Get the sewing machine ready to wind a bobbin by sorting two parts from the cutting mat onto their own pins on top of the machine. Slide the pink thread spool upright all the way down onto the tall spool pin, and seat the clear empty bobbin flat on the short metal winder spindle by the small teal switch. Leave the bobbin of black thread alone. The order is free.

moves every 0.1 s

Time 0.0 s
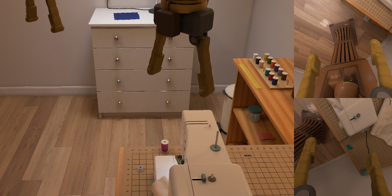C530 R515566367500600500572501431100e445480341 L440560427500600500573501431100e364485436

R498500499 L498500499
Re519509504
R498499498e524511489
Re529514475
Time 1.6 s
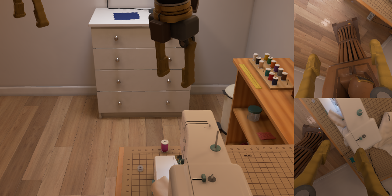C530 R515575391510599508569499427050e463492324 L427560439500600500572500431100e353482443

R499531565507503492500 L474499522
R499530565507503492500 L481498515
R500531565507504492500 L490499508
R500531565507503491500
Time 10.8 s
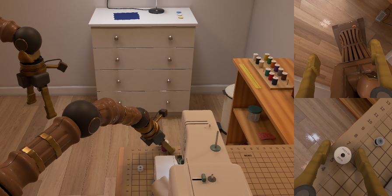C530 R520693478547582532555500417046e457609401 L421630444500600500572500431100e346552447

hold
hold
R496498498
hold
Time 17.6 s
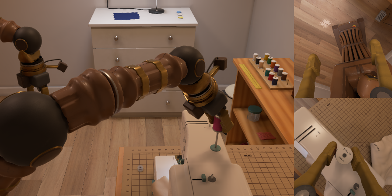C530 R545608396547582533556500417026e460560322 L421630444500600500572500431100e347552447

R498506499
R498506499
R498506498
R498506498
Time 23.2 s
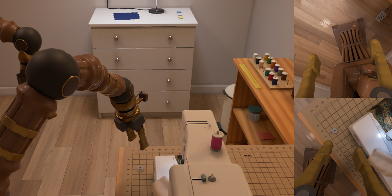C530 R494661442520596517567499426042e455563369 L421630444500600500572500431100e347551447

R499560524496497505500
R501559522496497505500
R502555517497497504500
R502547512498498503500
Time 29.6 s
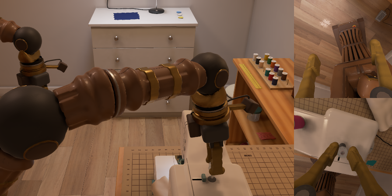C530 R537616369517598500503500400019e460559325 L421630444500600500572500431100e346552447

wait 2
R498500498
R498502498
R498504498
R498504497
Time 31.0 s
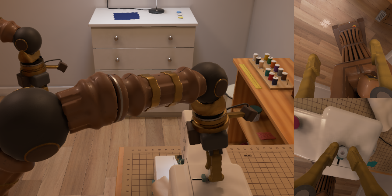C530 R537621368517598500503500400019e460560324 L421630444500600500572500431100e346552447

R498505498
R498506499
R498506499
R498507499
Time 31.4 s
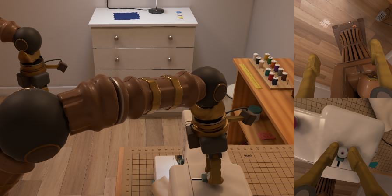C530 R537623368517598500503500400019e461560324 L421630444500600500572500431100e346552447

R498505499
R498500499 L498500499
hold
hold
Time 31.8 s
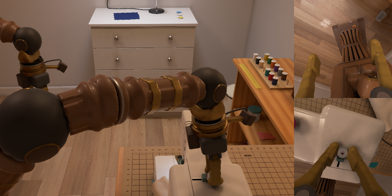C530 R537623368517598500503500400019e461560324 L421630444500600500572500431100e346552447

L499499499
hold
hold
R498500498500500500515
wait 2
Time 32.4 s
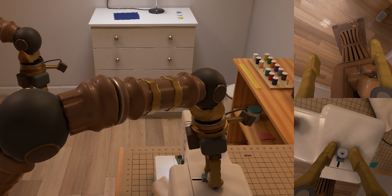C530 R537623368517598500503500400033e461560324 L421630444500600500572500431100e346552447

hold
R499497499
R498487499
R495474499
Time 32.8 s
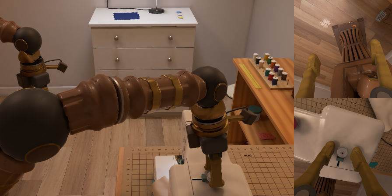C530 R537621368517598500503500400034e461560324 L421630444500600500572500431100e346552447

R485459498
R474451498500500500540
R469457497500500500540
R469469498500500501540
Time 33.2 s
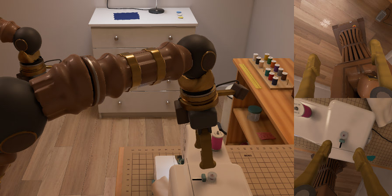C530 R529607368518598501503500400055e454556323 L421630444500600500572500431100e346552447

R471481498499500502540e480485531
R474484498500500501535e471481550
R475479498e466481555
R478478498502500497500e476489544
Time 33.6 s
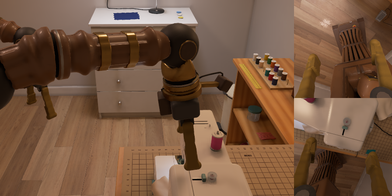C530 R521603368515599499503499400100e442549332 L421630444500600500572500431100e347552447

Re491497528
R494489497
hold
hold
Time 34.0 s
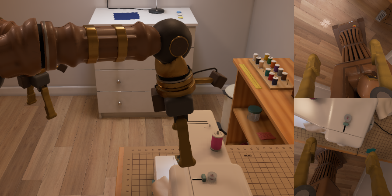C530 R519602368516599500503499400100e437547337 L421630444500600500572500431100e346552447

hold
hold
hold
hold
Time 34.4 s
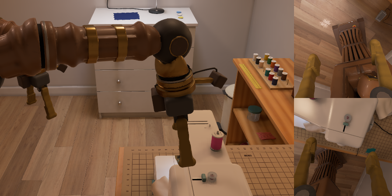C530 R519602368516599499503499400100e437547337 L421630444500600500572500431100e346552447

hold
hold
hold
hold
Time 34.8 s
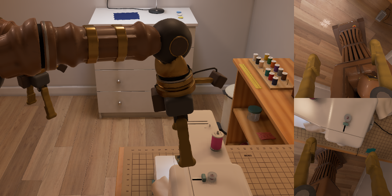C530 R519602368516599499503499400100e437547337 L421630444500600500572500431100e346552447

done
